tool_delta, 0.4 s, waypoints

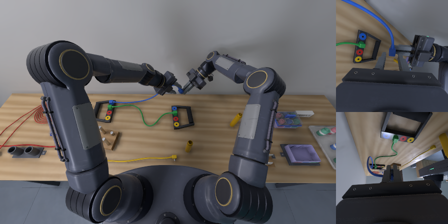R 89 597 530, -65 71 -29, 41 0 -91, 6. L 47 557 511, 64 71 28, 65 -70 30, 34. Base. Camera 785, 0 84 55, 100 0 0

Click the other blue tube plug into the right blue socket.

R500500500500500500494 L500501531500500500500 B500500500
